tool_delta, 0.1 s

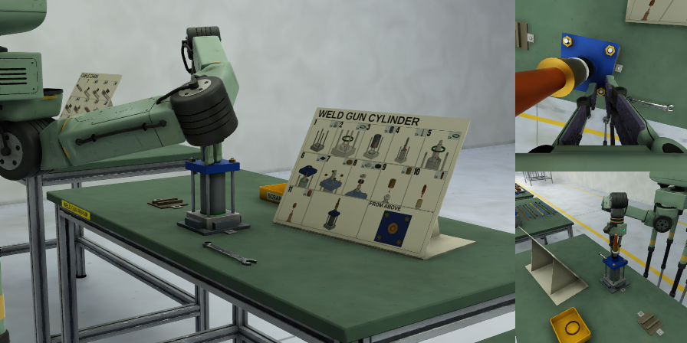R -108 232 1613, 3 99 14, 73 8 -68, 13. Base. Camera 408, 0 17 99, 100 0 0

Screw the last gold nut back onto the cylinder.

R500500500500500502497 B500500500
